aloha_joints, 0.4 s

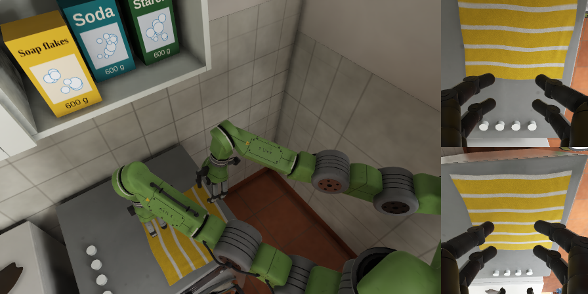R joints -39 70 15 21 153 117 4, 577 273 186, 1 29 -96, -100 3 0, 49, tips 18 -33 147, 18 33 147, -18 33 147, -18 -32 147. L joints 29 44 53 18 63 -152 32, 584 478 186, 0 0 -100, -100 3 0, 50, tips 19 33 147, 18 -33 147, -18 -33 147, -18 32 146. Torso joints 677. Camera 158 479 1000, 53 -33 -78, -55 -83 -3
[0.508, 0.765, 0.923, 0.309, 1.105, -2.645, 0.564, 0.40, 0.019, 0.033, 0.147, 0.018, -0.033, 0.147, -0.018, -0.033, 0.147, -0.018, 0.032, 0.146, -0.678, 1.219, 0.268, 0.374, 2.679, 2.044, 0.065, 0.39, 0.018, -0.033, 0.147, 0.018, 0.033, 0.147, -0.018, 0.033, 0.147, -0.018, -0.032, 0.147, 0.677]

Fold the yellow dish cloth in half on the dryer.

[0.508, 0.765, 0.927, 0.307, 1.109, -2.649, 0.568, 0.40, 0.019, 0.033, 0.147, 0.018, -0.033, 0.147, -0.018, -0.033, 0.147, -0.018, 0.033, 0.146, -0.678, 1.215, 0.281, 0.366, 2.678, 2.045, 0.065, 0.40, 0.018, -0.033, 0.147, 0.018, 0.033, 0.147, -0.018, 0.033, 0.147, -0.018, -0.033, 0.147, 0.632]
